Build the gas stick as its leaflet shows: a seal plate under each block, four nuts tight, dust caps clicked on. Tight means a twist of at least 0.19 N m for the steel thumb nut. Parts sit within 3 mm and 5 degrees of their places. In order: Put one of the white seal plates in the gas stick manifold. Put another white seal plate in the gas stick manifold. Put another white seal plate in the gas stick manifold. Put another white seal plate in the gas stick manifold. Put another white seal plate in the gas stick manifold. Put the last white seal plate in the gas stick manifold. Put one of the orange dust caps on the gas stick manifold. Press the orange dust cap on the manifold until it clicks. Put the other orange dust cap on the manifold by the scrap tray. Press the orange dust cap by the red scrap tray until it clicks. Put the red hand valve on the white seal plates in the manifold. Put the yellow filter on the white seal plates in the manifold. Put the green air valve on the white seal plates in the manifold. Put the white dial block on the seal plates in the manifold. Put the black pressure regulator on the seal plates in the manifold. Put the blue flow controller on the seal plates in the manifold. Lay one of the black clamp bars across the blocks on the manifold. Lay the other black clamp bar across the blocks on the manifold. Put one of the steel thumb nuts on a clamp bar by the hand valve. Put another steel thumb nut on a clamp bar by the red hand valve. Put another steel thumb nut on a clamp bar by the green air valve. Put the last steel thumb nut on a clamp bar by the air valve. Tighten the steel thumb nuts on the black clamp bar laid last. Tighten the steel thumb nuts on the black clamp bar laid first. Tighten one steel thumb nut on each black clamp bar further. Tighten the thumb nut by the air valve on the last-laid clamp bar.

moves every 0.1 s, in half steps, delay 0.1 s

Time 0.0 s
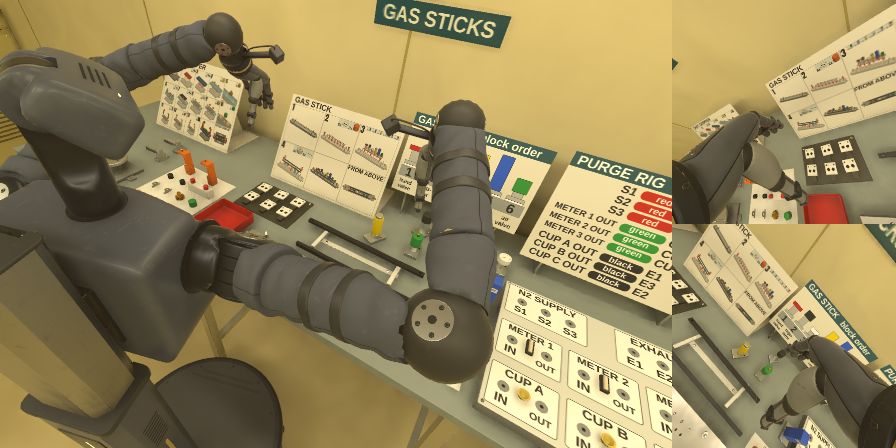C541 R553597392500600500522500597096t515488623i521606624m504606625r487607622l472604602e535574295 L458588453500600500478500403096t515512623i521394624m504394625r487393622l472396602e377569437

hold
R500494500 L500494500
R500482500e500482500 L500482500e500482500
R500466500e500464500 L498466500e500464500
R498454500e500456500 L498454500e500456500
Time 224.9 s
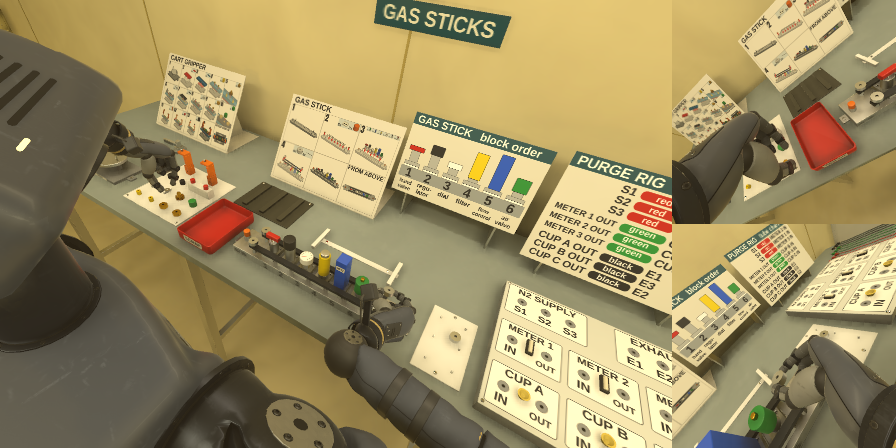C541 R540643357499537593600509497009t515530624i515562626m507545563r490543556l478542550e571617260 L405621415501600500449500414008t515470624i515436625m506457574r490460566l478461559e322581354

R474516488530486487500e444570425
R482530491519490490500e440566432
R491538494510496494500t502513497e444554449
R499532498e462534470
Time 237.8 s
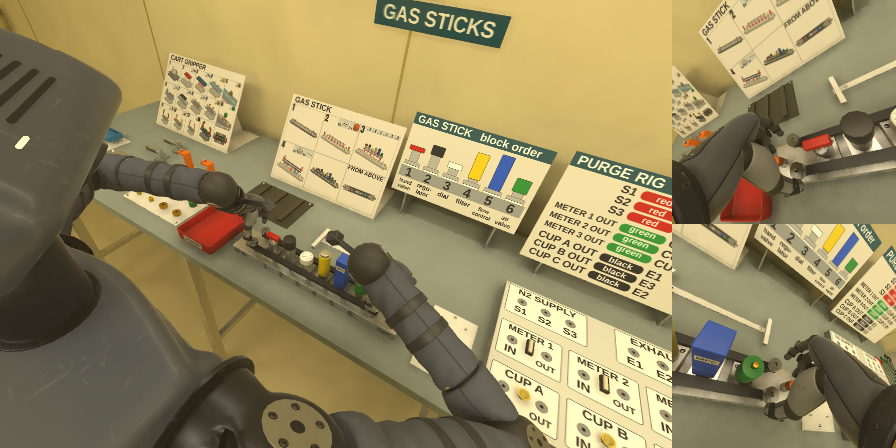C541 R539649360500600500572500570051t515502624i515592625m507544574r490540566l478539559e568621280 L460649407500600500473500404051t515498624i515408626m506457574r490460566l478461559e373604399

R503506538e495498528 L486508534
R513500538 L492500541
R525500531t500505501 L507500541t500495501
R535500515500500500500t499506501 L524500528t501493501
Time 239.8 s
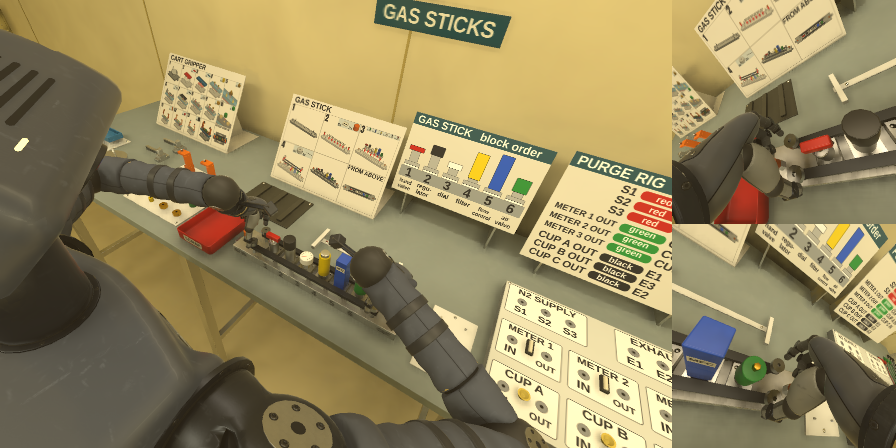C541 R540652363500600500572500570056t517497624i515592625m507544574r490540566l478539559e567622282 L459651409500600499473499404054t513502624i515408626m506457574r490460566l478461559e371604398

R515500532t499508501 L497500538t501494501
R528500521t498508501 L515500532
R536502503 L529500517t503498500
R532500485t497502500e513486472 L533500500t502501500
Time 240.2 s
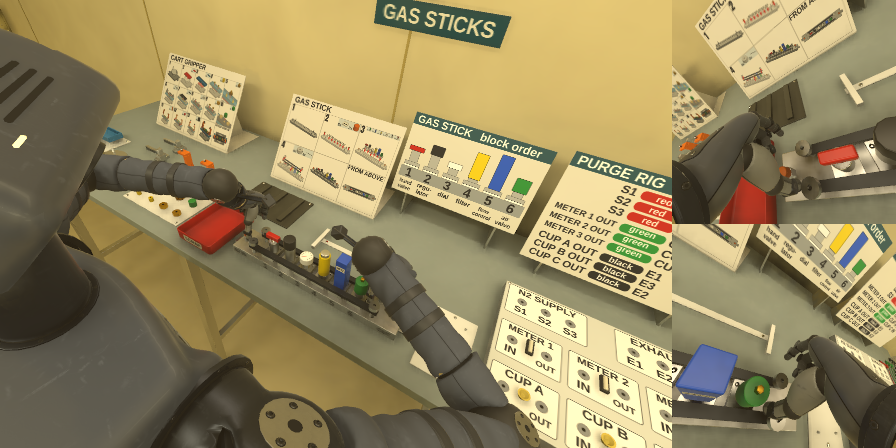C541 R542652368500600500572500570050t517503625i515592625m507544574r490540566l478539559e567622284 L459652416500600499473499404049t513496624i515408626m506457574r490460566l478461559e371604398

R517500471t499498500e514486466 L529500484t502502500
R500498467 L517500473
R485500470t500496499 L502500466t501504500
R472502479t499492499 L486500466t501507500e492496498
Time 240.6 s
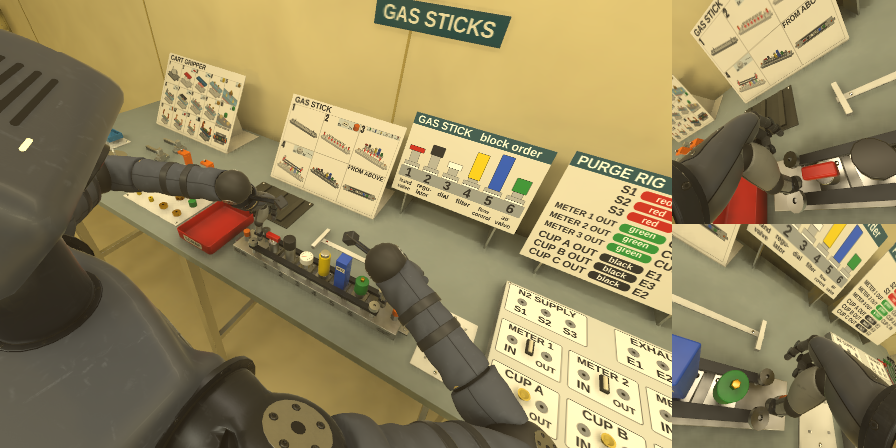C541 R547652363500600501572500569044t515509625i515592625m507544574r490540566l478539559e570619277 L465651414500600500473500404044t515492625i515408626m506457574r490460566l478461559e377606400

R463500493t501489499 L469502474t499510499
R460500511t504488499 L460502494t496510499
R468498529t508488499 L461502515t493508499
R487498538t512495500 L474502531t492503499
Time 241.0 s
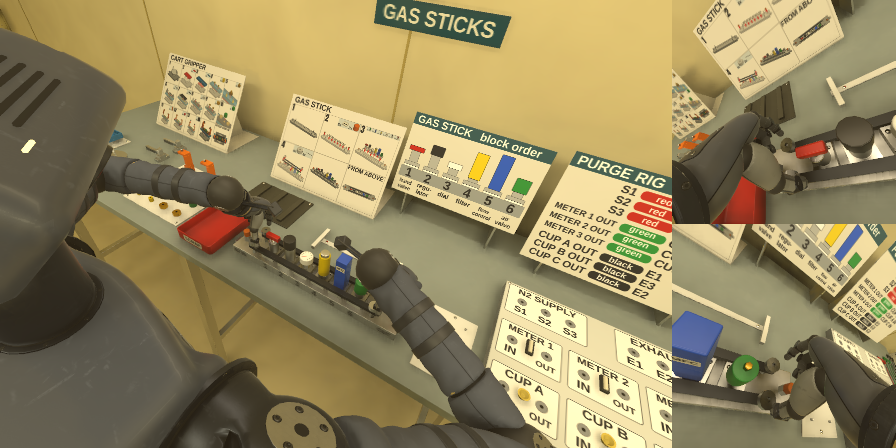C541 R541652362500600500571500570055t507498623i515592625m507544574r490540566l478539559e568621281 L461651409500600500473500404056t521503624i515408626m506457574r490460566l478461559e372604398

R509498539t512501501 L491502539t492497500
R529500526t506504501 L512502534t494493500
R536502503t500505501 L530500522t498493501
R530500485t496505501 L534498502t501494501
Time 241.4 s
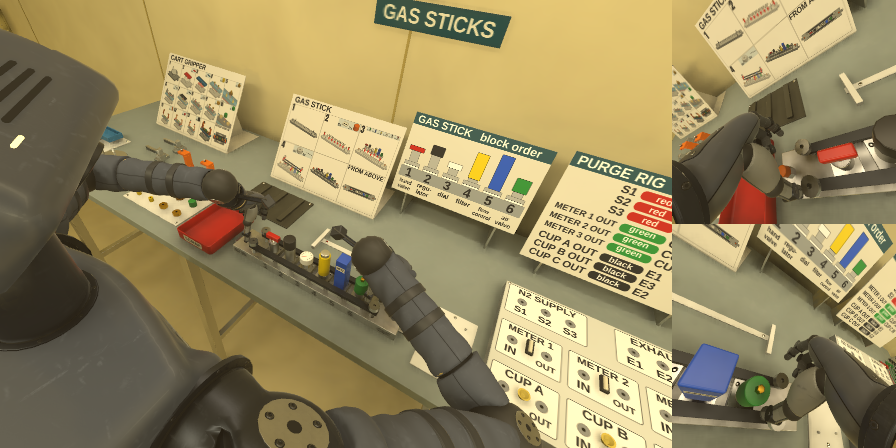C541 R542652368500600500572500570057t520496624i515592625m507544574r490540566l478539559e567621284 L459652416500600499473499404056t511503623i515408626m506457574r490460566l478461559e371604398

R520500470t493505500 L529498484t504496501
R505500462t490502500 L522498470t508497501
R488502464t490498499 L508500461t509502500
R473502475t491493499 L489500462t508505500e494500499
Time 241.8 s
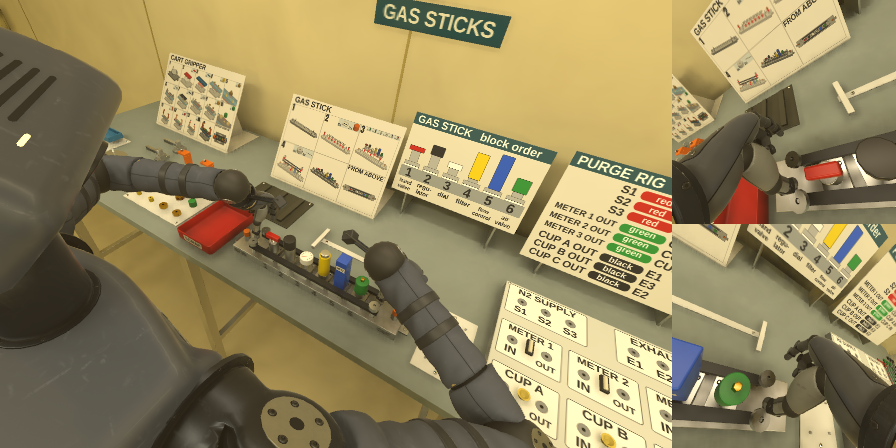C541 R547652363500600501572500569042t517511625i515592625m507544574r490540566l478539559e569620277 L465652414500600499473499404043t511490624i515408626m506457574r490460566l478461559e377606400

R461500492t495489499 L469502474500500500500t506511500e472492495
R460500511t500489499 L460502494t501512500
R471498528t504490500 L462502513t496511499
R489498536 L473502528t494507499
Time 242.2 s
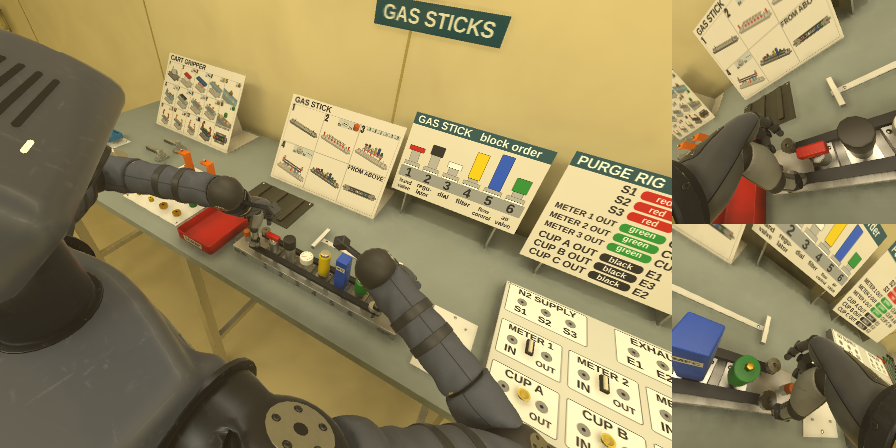C541 R541652362500600500572500570054t504499623i515592625m507544574r490540566l478539559e568622281 L461652410500600500473500404052t525500624i515408626m506457574r490460566l478461559e372604399

R507498539t511501501 L489502538t491500500
R523498530t513507502e504488509 L507502539t490494501
R538502513t509512502 L527500533t492489501
R539504491t502511501 L539502509t498489501
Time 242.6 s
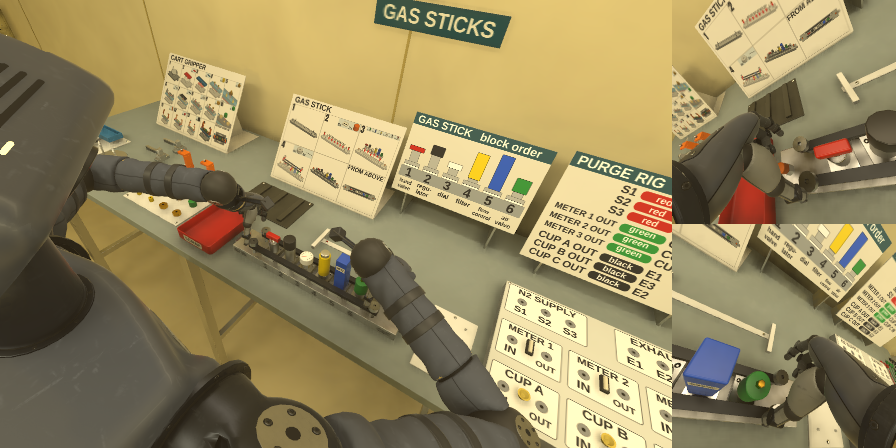C541 R542651368500600500572500570059t519494623i515592625m507544574r490540566l478539559e568620283 L459652416500600499473500404059t511507623i515408626m506457574r490460566l478461559e372604398

R528502470t498509501 L537500484t502491501
R508500459t493507500 L525498467t506494500
R486500464t492501500 L503498462t506499500
R470502478t493496500 L483500467t505503500
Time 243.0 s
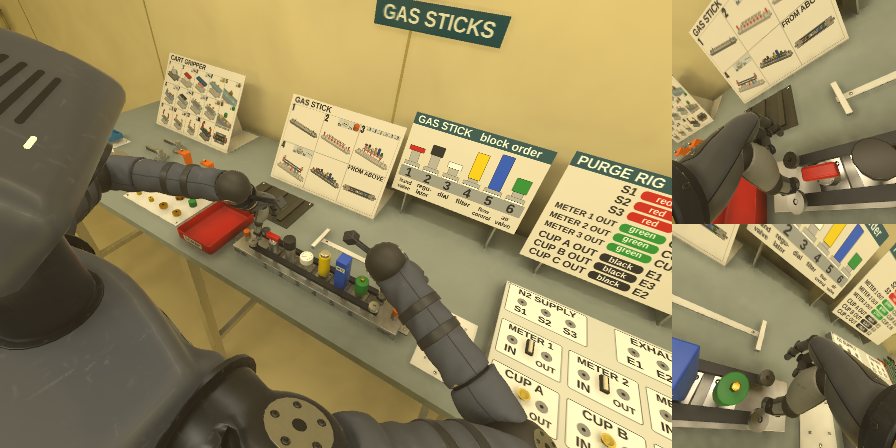C541 R547652363500600501572500569042t520511624i515592625m507544574r490540566l478539559e570620276 L466652413500600500472500404043t512490624i515408626m506457574r490460566l478461559e377605400

R460502496t495490500 L466502479t503509500
R462500503t499487500 L466502488t499511500
Rt505486500 Lt494512500
R483498504t509487500 L485502501t491511500
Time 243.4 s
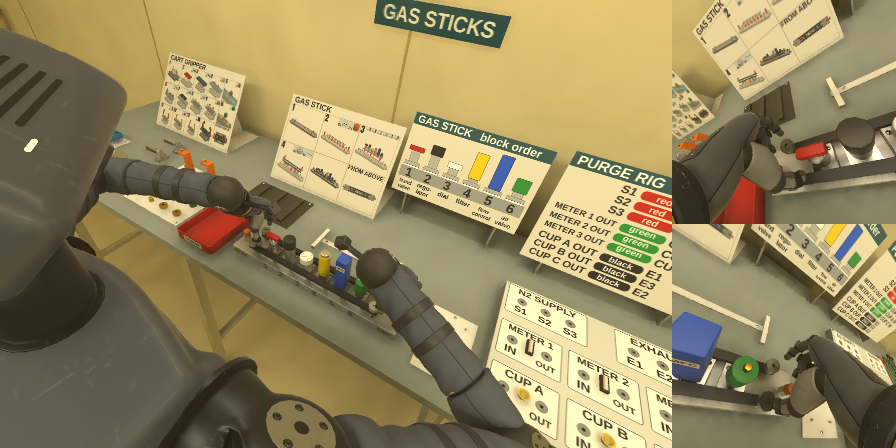C541 R542652361500600500572500570046t505507624i515592625m507544574r490540566l478539559e569621278 L462652409500600500473500404048t523495624i515408626m506457574r490460566l478461559e374606399

Rt511492500 Lt491506499
R497500505t510497500 Lt491501499
Rt506501500 Lt494498499
R499500506t501505500 L495500505t496497500
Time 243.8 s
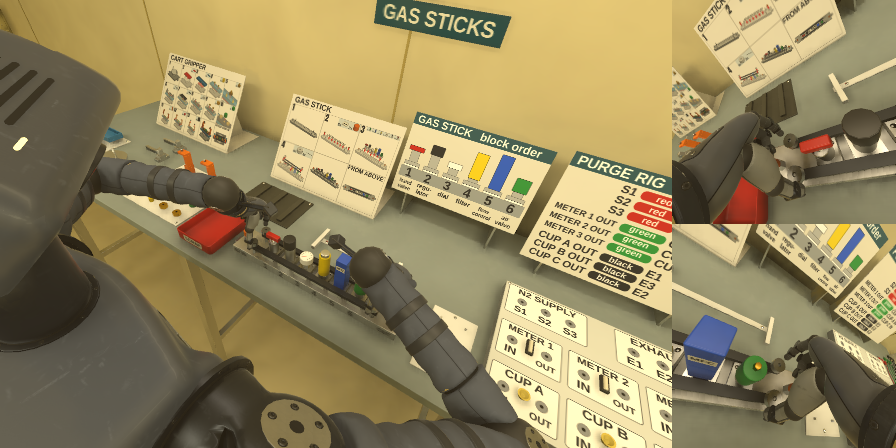C541 R540652362500600500572500570057t517496624i515592625m507544574r490540566l478539559e568621280 L460652409500600499473500404057t514504623i515408626m506457574r490460566l478461559e373605398

R495500521t499506501 L484498517t498496500
R500500533t498507501 L482500531t499495501
R514500534t499507501 L495502538t501495501e492488500
R528500521t498509501 L515500530t502496501
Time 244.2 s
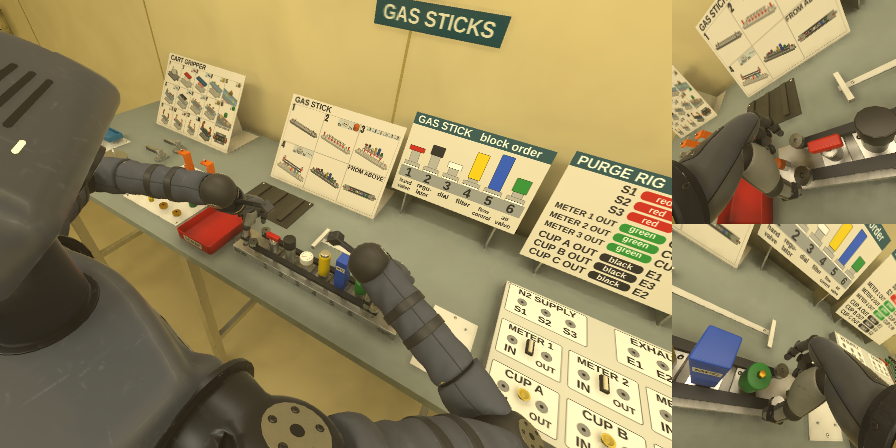C541 R540652365500600500572500570057t516496624i515592625m507544574r490540566l478539559e567622283 L458652412500600500473500404054t511501623i515408626m506457574r490460566l478461559e370605398

R536500503t498507500 L531498518t503498501
R533500483t497504500 L533498500t503500500
R522500470t496502500 L529498484
R502500467t499497500 L519500472
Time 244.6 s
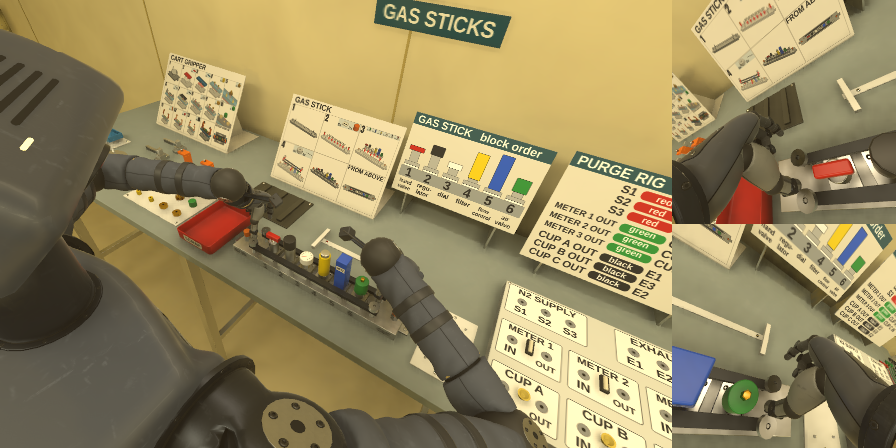C541 R547652366500600500572500569047t515506624i515592625m507544574r490540566l478539559e569620279 L463652416500600499473499404049t513496625i515408626m506457574r490460566l478461559e376605400

R485500470 L502502466t502504500
R472500481t501494499e500498498 L485502468t502507500
R462500495t503492499 L469502476t500510499
R465496502t505491499 L461502492t497509499
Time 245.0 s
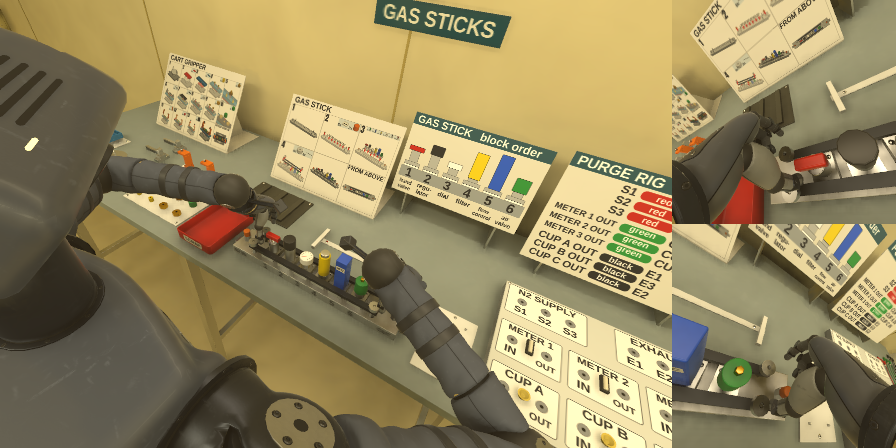C541 R545652361500600500572500570045t511508625i515592625m507544574r490540566l478539559e569620276 L465652411500600500473500404045t519493625i515408626m506457574r490460566l478461559e377605400

R473488502t507492500 L462502513t494508499
R485482501t509496501 L473502528
R493478502t504500501 L491502539t491497500
R499482504500494500500t499511500i500491500 L512500536t493493500
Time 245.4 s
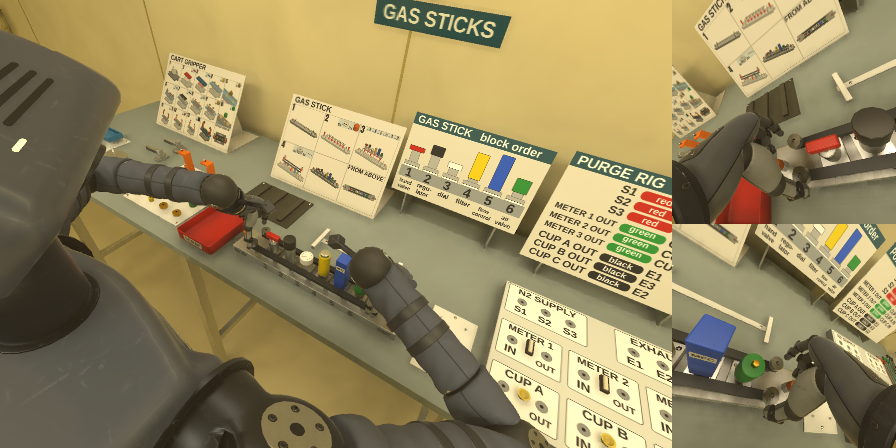C541 R539649361500600501572500570055t517497624i515592625m507544574r490540566l478539559e569620280 L458652412500600499473499404060t517508623i515408626m506457574r490460566l478461559e370604398

R503492505500484500500t498513500i500487500 L529498524t497491501
R505498505500478500500t498512500i500487500 L534500504t501493501
R505500505500474500500t499512500i500488500 L530500485t504495501e531500510
R503500505500474500500t499511500i500489500 L519500472t508498501
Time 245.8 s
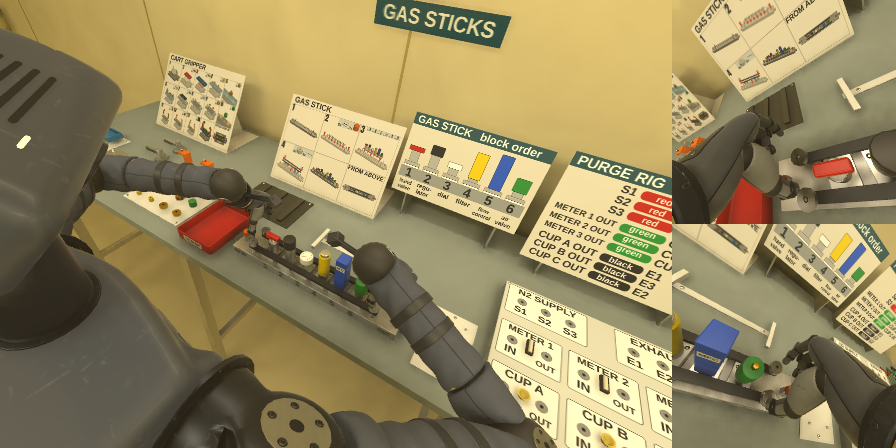C541 R540648362500600500564500577038t516509624i515580625m507544574r490540566l478539559e570619278 L462652417500600499473499404051t507498624i515408626m506457574r490460566l478461559e374605399

R502498507500476500500t500510500i500495500 L505500464t509502501
R501498506500474500500t500504500 L488502466t508506500
R501498504500474500500t501508499i501489498m500500499r500500499l500500499 L471502474t506512500
R501498502500476500500t500501500i500498500m499500500r500500501l501500500 L464504487t503518499
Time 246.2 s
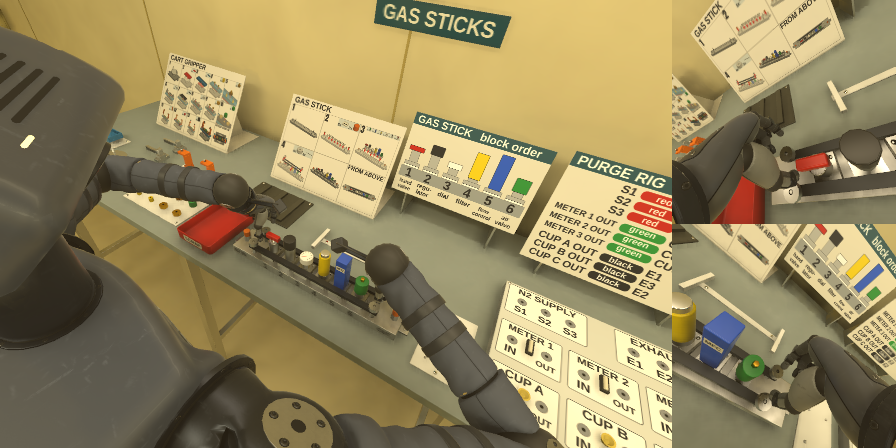C541 R540648364500600500548500588022t515521624i515572625m507544574r490540566l478539559e571617275 L464652412500600500473500404036t516484625i515408626m506457574r490460566l478461559e376605400

R499498504502476500500t501509498i501492498r500501500 L465504502t497524499
R497498505502474500500t501522494i502481494m500500498r500501498l500501498 L471504516t492528498
R499498504500474500500t500504500i500497500m501500500r500500499l500501500 L484504525t487531498
R499498506500474500500t499493502i499509502m500500501r500500501l500500501 L486500523t478529497
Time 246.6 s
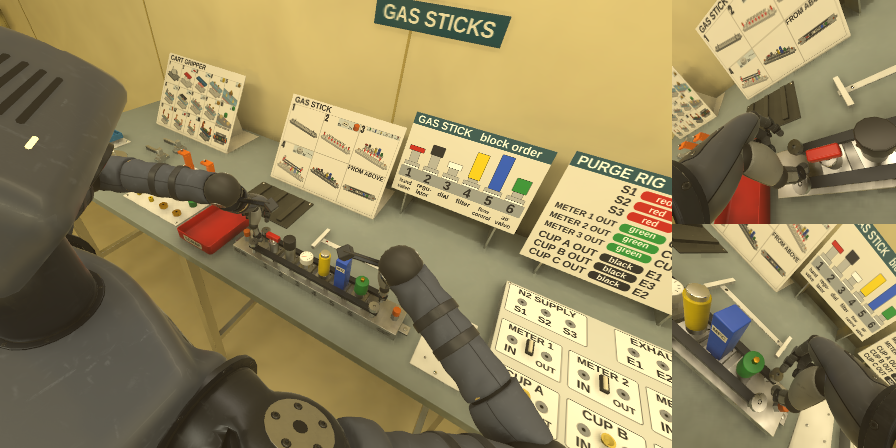C541 R541648365500600500528500596000t516536621i517555622m506544573r490541565l479539558e572615271 L460652414501600500474500404041t534489624i515408626m506457574r490460566l478461559e371604398

R496498507500474500500 L482494514t479525496
R497496505500476500500 L480484507t472521495
R497496503502476500500 L482476498t474521494
R500498502502476500500 L494480490500508500500t493498499i500508500
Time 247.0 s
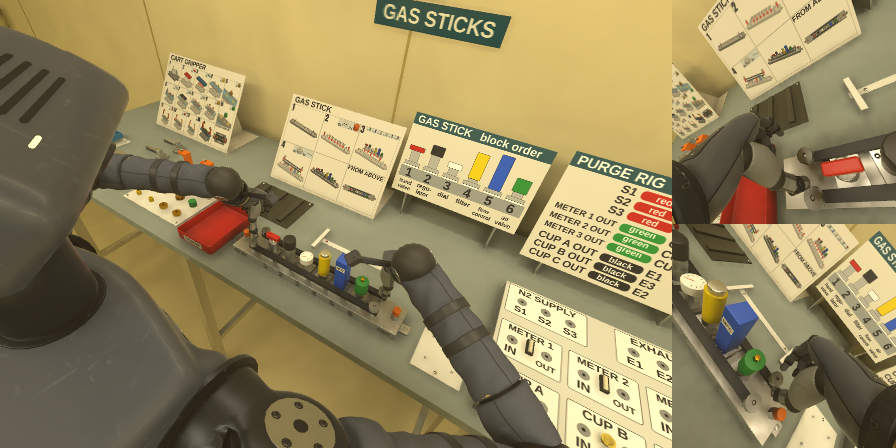C541 R541648367500600500509500600017t515524624i516569625m506544574r490540566l479539560e573613270 L458650417500600500474500403061t513508623i515408626m506457574r490460566l478461559e370603398

R503500503500474500500 L505488495500514500500t504481503i500511500
R504502507500480500500 L509498498500514502500t507479504i500511500
R501500504 Lt504486502i500511500
R498498500 L500500500t502490501i500512500
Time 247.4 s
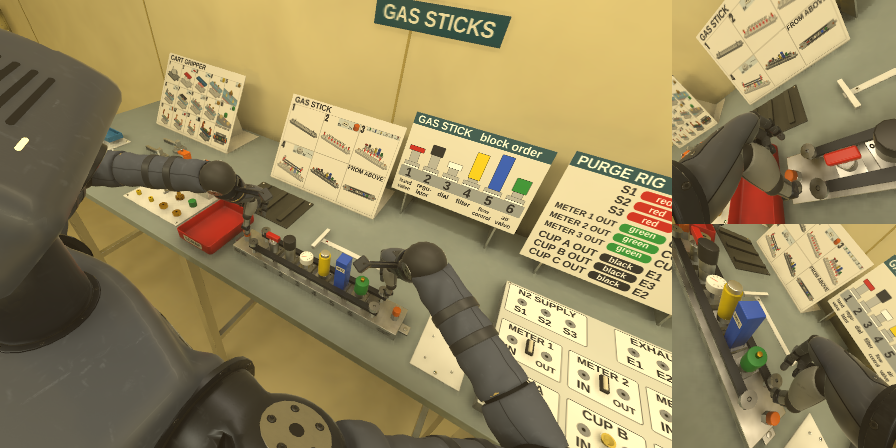C541 R541648368500600500493500600018t515524624i516569625m506544574r490540566l479539560e573613270 L458647416500600500467500406044t513497624i515418626m506457574r490460566l478461559e369602398

Lt501492500i500505500
R500500500 Lt500492500i500506500
L500500500t500491500
Lt500490500
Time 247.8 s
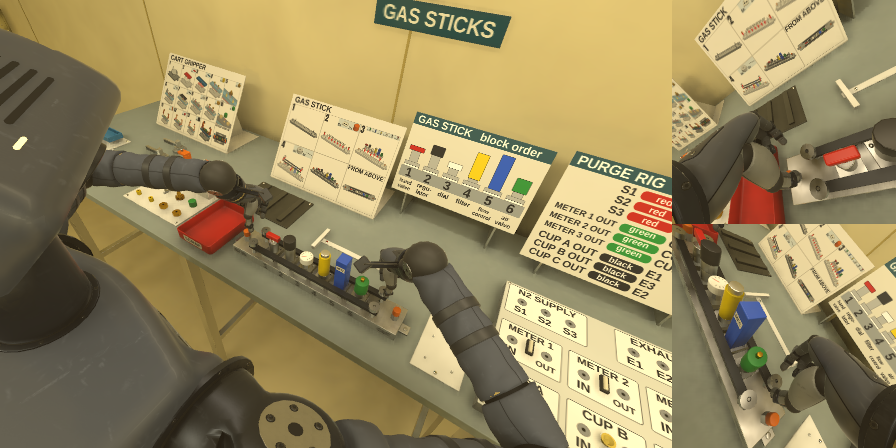C541 R541648368500600500493500600018t515524624i516569625m506544574r490540566l479539560e573613270 L459647416500600500466500406027t515484625i515428626m506457574r490460566l478461559e369602398

R500502502 Lt501491498i501512497m500500499r500500499l501500499
Lt500498500i500501500m500500501r500499500l501500500
Lt500499500r500499500
Lm500500501r500500501
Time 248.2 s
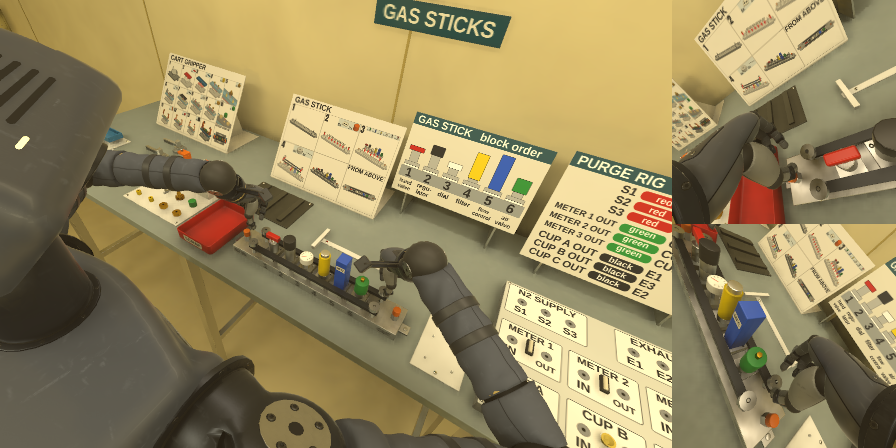C541 R541648368500600500493500600018t515524624i516569625m506544574r490540566l479539560e573613270 L459647416500600500466500406015t515476624i516435625m506457574r490460566l479461559e369602398

hold
L500500500500502500500
L502500499500508500500
L505500497500514500500
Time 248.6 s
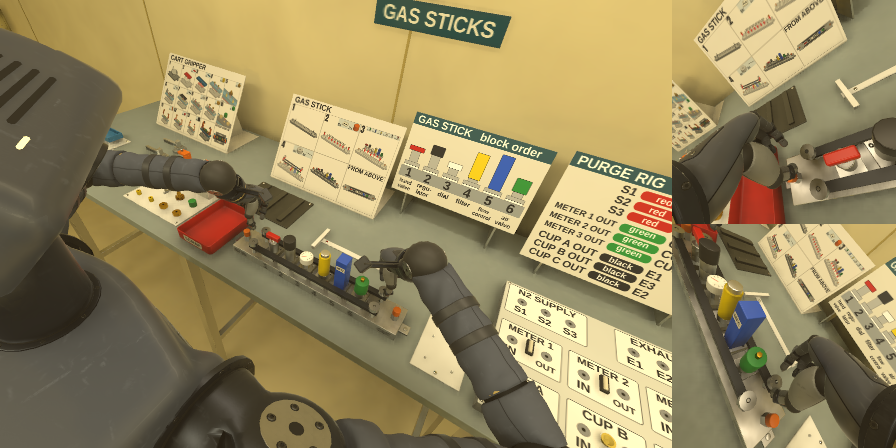C541 R541648368500600500493500600018t515524624i516569625m506544574r490540566l479539560e573613270 L459648416500600500464500407017t515476624i515431626m506457575r490460566l479461559e369602398

L507500496500516500500
L507500496500518498500
L507500496500518498500
L507500496500518500500e492488500
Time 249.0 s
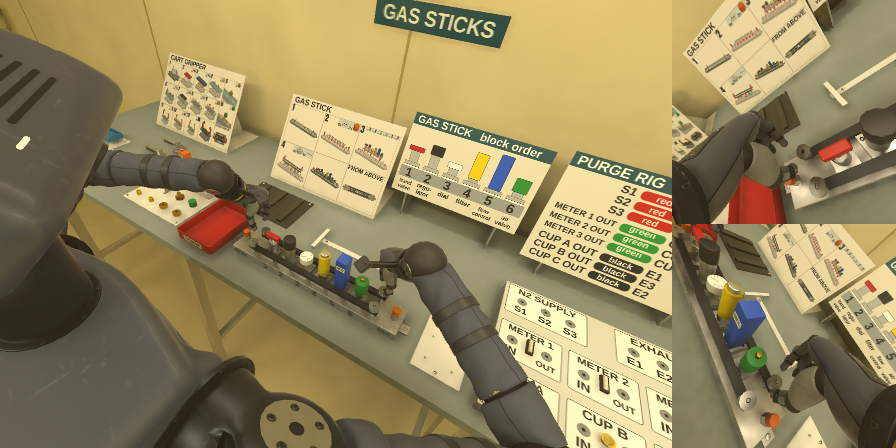C541 R541648368500600500493500600018t515524624i516569625m506544574r490540566l479539560e573613270 L460648416500600500453500412017t515476624i515431626m506457575r490460566l479461559e367601397

L507500496500518500500
L507498496500518500500
L507500496498518500500
L507498496500518500500
